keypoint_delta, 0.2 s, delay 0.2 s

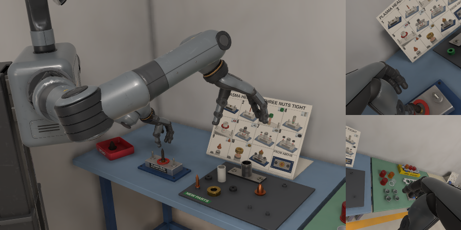R 144 413 1039, 0 100 0, 99 0 16, 96, tips 17 -13 122, 29 106 123, 6 107 125, -18 107 121. L -86 727 1610, 1 100 0, -66 1 -75, 34, tips 16 -21 124, 26 -72 124, 6 -72 124, -13 -41 66. Camera 853, -2 35 93, 100 7 0

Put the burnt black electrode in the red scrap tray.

R501501500 L491510502502499504496499497t500500500i500500500m500500500r500500499
